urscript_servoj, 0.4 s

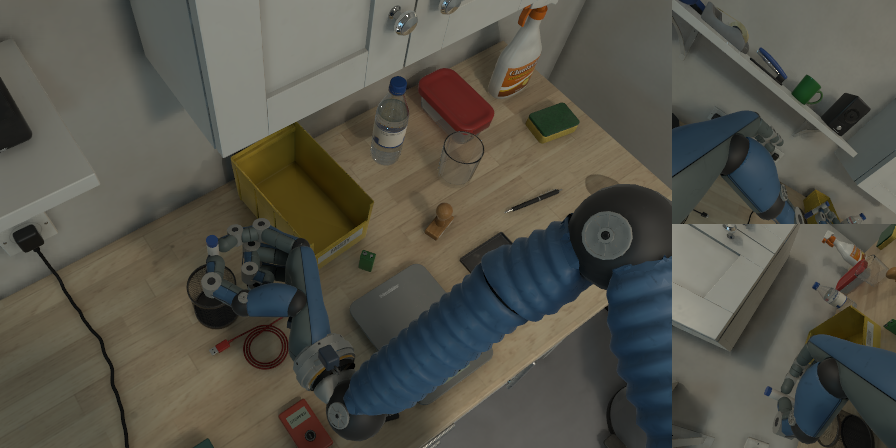R joints 108 24 34 113 -5 83 57, 812 -155 210, 82 58 2, 57 -81 -14, 0, tips 30 54 176, 33 89 179, 11 72 102, -19 69 90. L joints 140 73 38 130 21 16 -21, 657 211 383, 30 -90 -31, -95 -31 0, 154, tips 26 17 196, 37 -167 199, 7 -168 200, -22 -169 194. Torso joints 340. Camera 364 -16 1052, 39 -33 -86, -57 -82 5
servoj([1.8786, 0.4199, 0.5963, 1.9781, -0.0919, 1.4517, 1.0020]) # right
rq_move(254) # right
set_thumb([0.030, 0.054, 0.176]) # right
set_index([0.033, 0.089, 0.179]) # right
set_middle([0.011, 0.072, 0.102]) # right
set_ring([-0.019, 0.069, 0.090]) # right
servoj([2.4365, 1.2727, 0.6667, 2.2623, 0.3580, 0.2843, -0.3598]) # left
rq_move(0) # left
set_thumb([0.026, 0.017, 0.196]) # left
set_index([0.037, -0.167, 0.199]) # left
set_middle([0.007, -0.168, 0.200]) # left
set_ring([-0.022, -0.169, 0.194]) # left
set_torso([0.340])

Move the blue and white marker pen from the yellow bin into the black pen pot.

servoj([1.8462, 0.4151, 0.5858, 1.9492, -0.1185, 1.4468, 1.0185]) # right
rq_move(255) # right
set_thumb([0.030, 0.062, 0.173]) # right
set_index([0.034, 0.082, 0.175]) # right
set_middle([0.011, 0.072, 0.101]) # right
servoj([2.4350, 1.2725, 0.6676, 2.2613, 0.3574, 0.2836, -0.3591]) # left
